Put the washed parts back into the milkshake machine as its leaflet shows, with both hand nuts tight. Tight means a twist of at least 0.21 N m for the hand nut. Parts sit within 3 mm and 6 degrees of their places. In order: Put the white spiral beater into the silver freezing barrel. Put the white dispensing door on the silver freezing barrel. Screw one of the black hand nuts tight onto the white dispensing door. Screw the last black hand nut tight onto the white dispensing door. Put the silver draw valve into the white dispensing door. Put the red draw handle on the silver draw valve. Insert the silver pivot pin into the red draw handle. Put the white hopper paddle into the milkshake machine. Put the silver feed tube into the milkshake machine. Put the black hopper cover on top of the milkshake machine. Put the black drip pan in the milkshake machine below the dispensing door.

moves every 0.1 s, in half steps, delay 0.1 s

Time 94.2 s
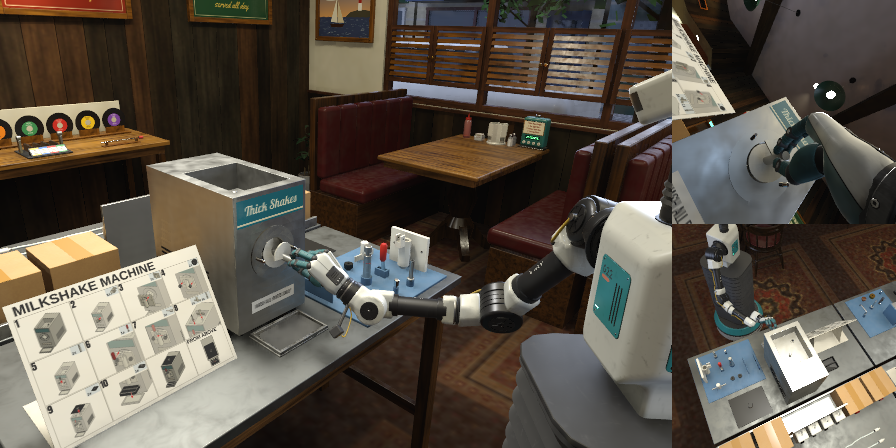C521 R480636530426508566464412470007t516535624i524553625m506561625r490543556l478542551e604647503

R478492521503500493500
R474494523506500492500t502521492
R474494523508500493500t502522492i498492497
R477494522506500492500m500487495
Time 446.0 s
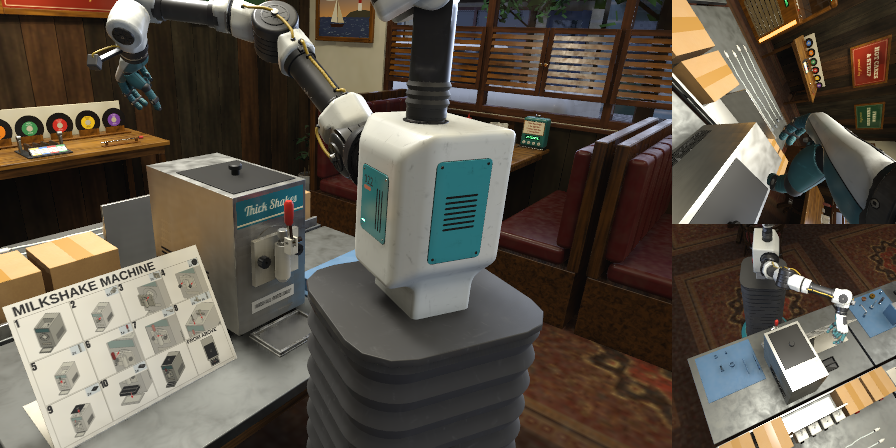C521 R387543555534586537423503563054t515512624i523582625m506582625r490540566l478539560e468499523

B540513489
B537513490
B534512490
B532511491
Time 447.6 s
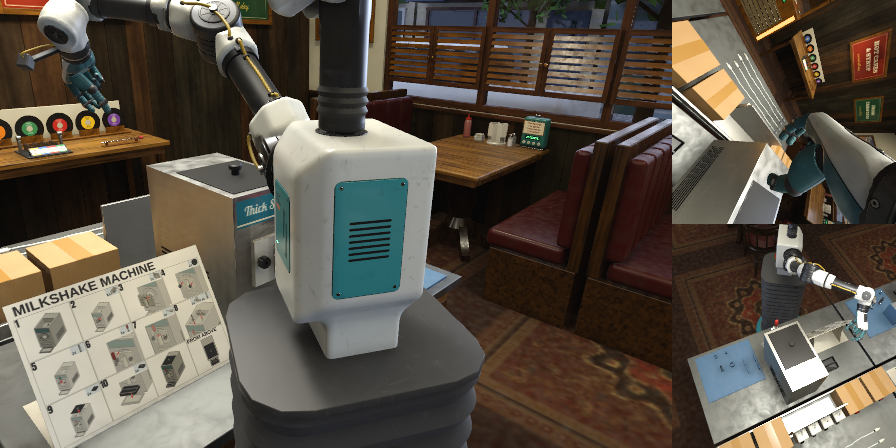C521 R366543541537586534427504568054t515512624i523582625m506582625r490540566l478539560e447500505

hold
hold
hold
hold
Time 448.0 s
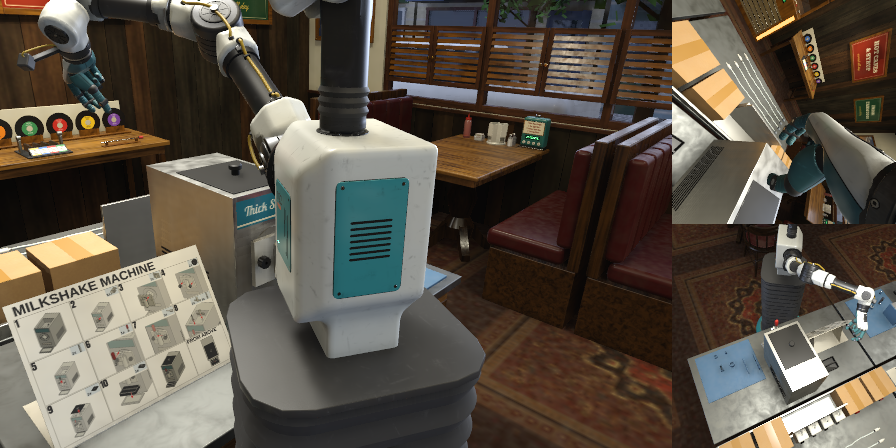C521 R367543541537586535427503568054t515512624i523582625m506582625r490540566l478539560e447499505

hold
E494504
E473521
E443545
E416567
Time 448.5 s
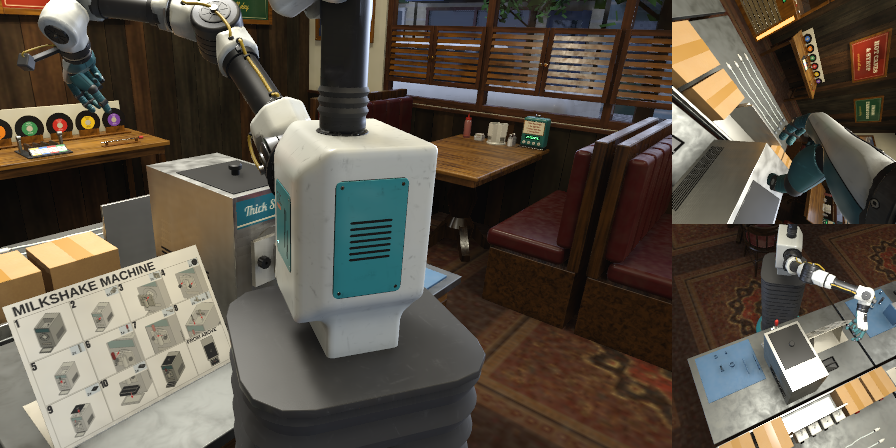C521 R367543541537586535427503568054t515512624i523582625m506582625r490540566l478539560e447499505

E406574
E419564
E448541
hold
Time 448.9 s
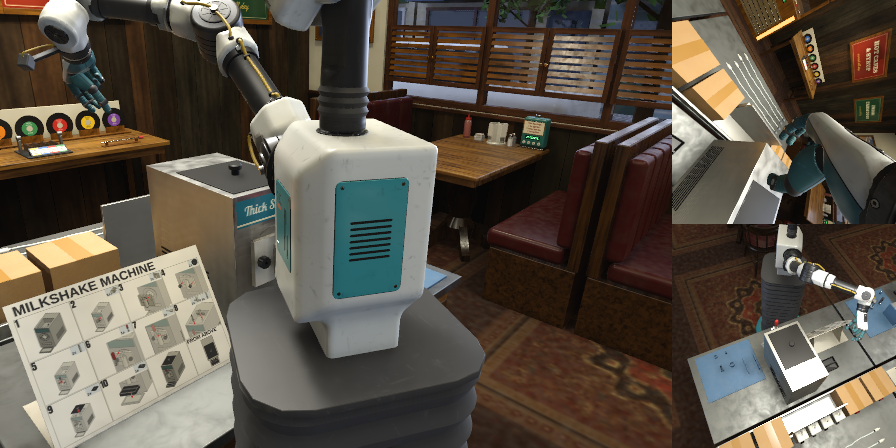C521 R367543541537586535427503568054t515512624i523582625m506582625r490540566l478539560e447499505

hold
hold
hold
hold
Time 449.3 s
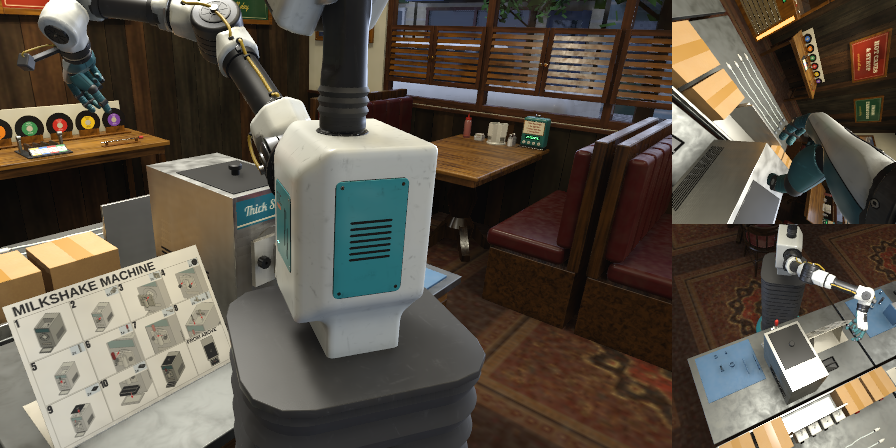C521 R367543541536586535427503568054t515512624i523582625m506582625r490540566l478539560e447499505

hold
R497522486t500508500i500492500m500491500
R491550473503502499500t500505500i500498500m500498500
R484578463504502501500t501516498i500493499m500493498r500500498l500500498
R479588460506500502500t500504500i500495500m500495500r500499500l501500500
R476598463505500503500t500503500i500496500m500495500r500500501
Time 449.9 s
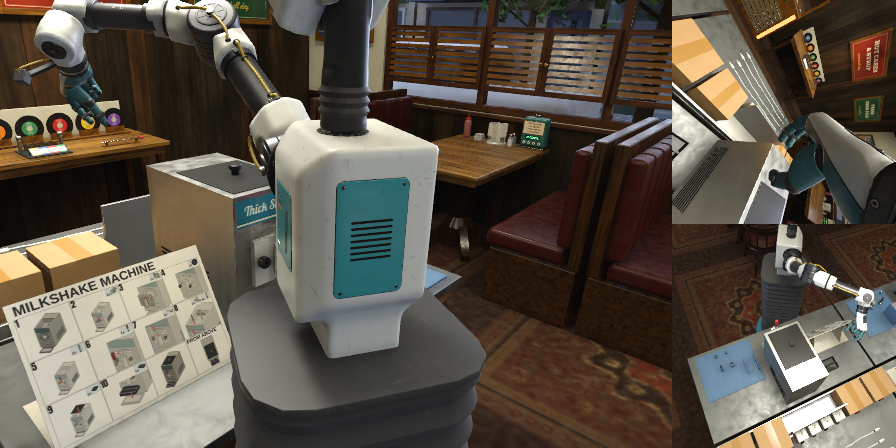C521 R364554536537586536428502569037t516523624i523575625m506575624r490540565l478539559e443502504

R479600470505502503500t500501500m500499500r500500501l500500501
R485590479t501516497i499493499m500494498r500501498l500500498
R492574487502504504500t500504500i500498500m500497500r500500499l500500499
R497542493502502504500t500509498i500494499m500494499r500500498l500500498
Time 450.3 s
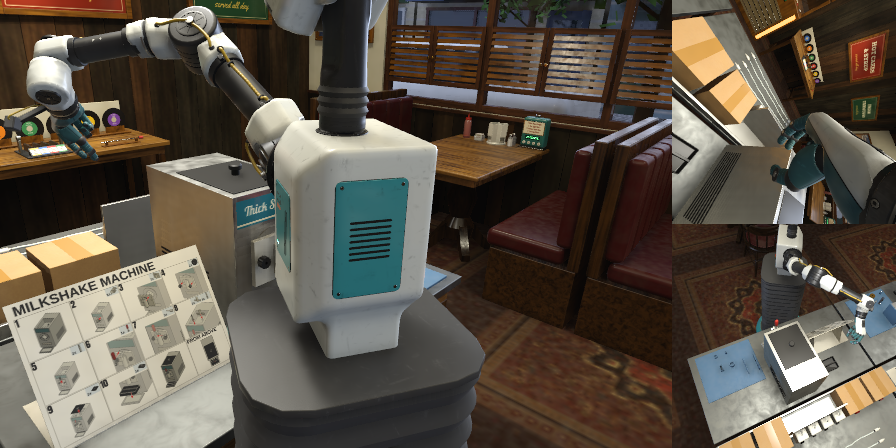C521 R360573531536585538428499570023t516531623i523569625m506569624r490540565l479539558e436506501

Rt499490502i501503501m500503502r500500501l500500501
R504496498m500504501
Rm500504501r500500502
Ri500501500
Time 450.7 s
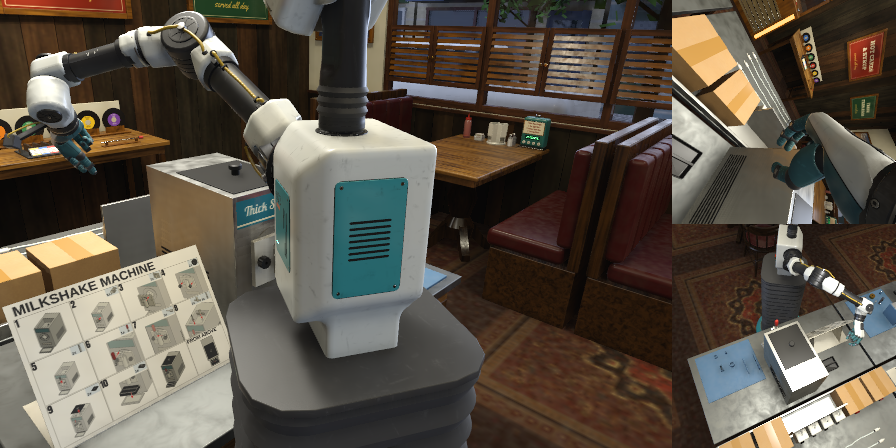C521 R360577531535585539429497570032t515524624i524571626m506571625r490540565l479539559e435506501

Rt500499500
hold
R502498497
R503504495e499514502
R505516496e499528502
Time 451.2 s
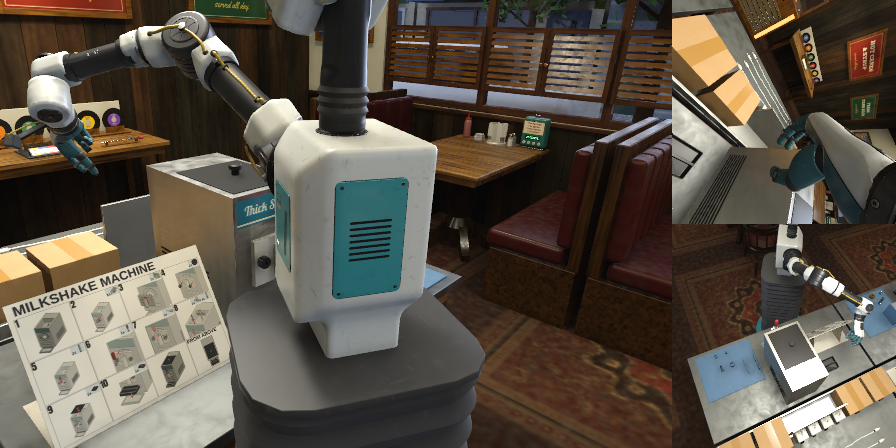C521 R360578531535585539429497570034t515523625i524571625m506571625r490540566l479539559e435507501

R505532496e501544503
R504542498e498552503
R501550498e496554502
R501550498e495554504
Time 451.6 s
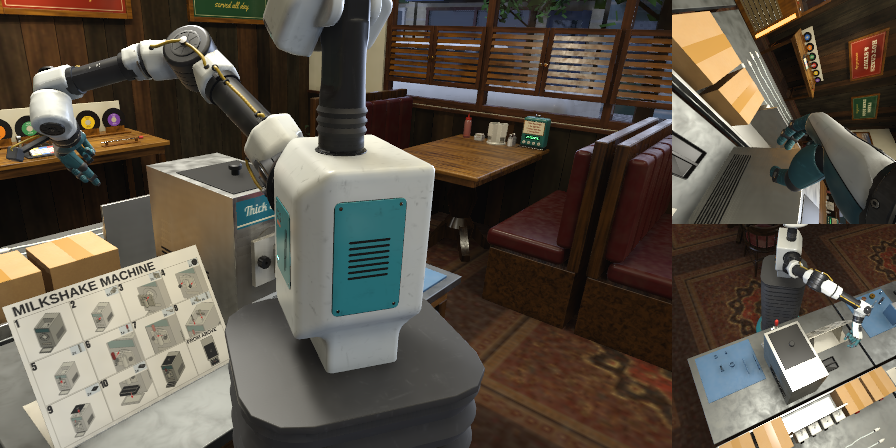C521 R360586531535585539429497570034t515523625i524571625m506571625r490540566l479539559e435515501

R502548497e495554504
R504544498e498552503
R504540498e498550503
R503538499e498548503
